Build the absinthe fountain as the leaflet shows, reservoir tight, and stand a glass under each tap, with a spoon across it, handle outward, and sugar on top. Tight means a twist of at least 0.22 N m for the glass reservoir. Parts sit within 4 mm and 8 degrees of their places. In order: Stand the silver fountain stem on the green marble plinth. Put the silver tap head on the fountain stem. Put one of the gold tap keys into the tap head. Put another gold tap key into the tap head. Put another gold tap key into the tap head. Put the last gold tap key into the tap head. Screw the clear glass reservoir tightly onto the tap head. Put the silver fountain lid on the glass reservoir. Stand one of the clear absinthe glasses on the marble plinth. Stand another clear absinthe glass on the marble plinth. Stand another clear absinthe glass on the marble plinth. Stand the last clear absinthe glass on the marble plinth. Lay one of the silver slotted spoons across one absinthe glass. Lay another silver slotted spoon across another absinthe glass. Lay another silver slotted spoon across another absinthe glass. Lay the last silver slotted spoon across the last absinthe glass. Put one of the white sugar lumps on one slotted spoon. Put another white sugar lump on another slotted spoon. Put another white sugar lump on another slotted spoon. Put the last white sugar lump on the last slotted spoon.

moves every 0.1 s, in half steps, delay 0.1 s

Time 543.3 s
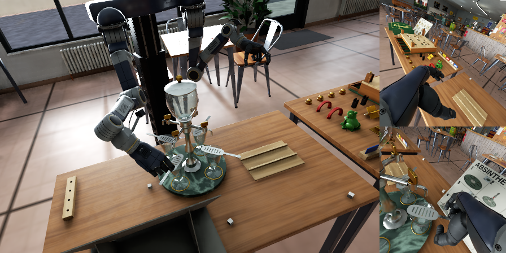C537 R461649389521594527580499440025t516519607i516574608m506543574r490540566l479539560e425620463 L567613514498558418400501503085t515504624i524404626m507404625r490460566l479461559e491643568

R454504514507528492500
R452506514507528492500
R454506514509526492500e498520527
R454508516509526492500
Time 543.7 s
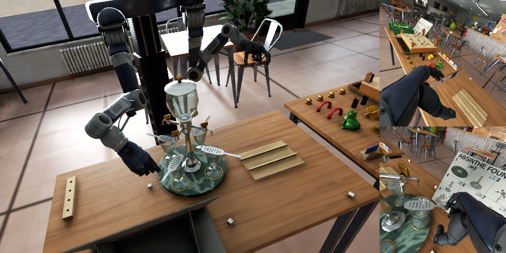C537 R451650391532591525565497424025t516519607i516574608m506543574r490540566l479539560e422627469 L567613514498558418400501503085t515504624i524404626m507404625r490460566l479461559e491643568

R457512517507526492500
R461518517507526492500
R468534515507524492500
R477550515506522491500
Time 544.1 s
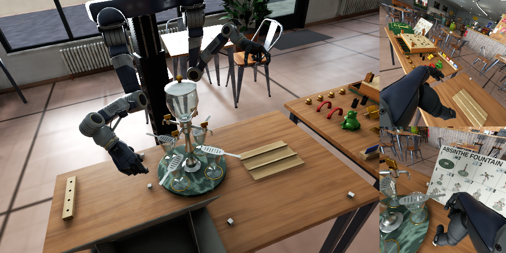C537 R443652394542588523551498414025t516519607i516574608m506543574r490540566l479539560e421631476 L567613514498558418400501503085t515504624i524404626m507404625r490460566l479461559e491643568

R485564517504522491500
R491574516504520491500
R492574518504518491500
R489568517502518491500
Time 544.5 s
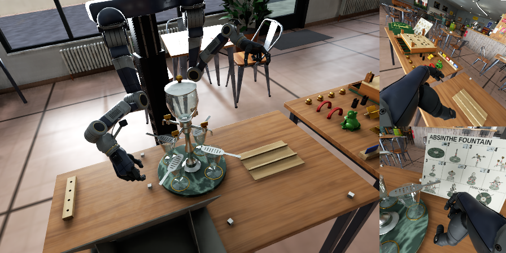C537 R439666397552583518534499406025t516519607i516575608m506543574r490540566l479539560e420636485 L567613514498558418400501503085t515504624i524404626m507404625r490460566l479461559e491643568

R493552514501512494500
R496532509501508496500
R499514504
hold
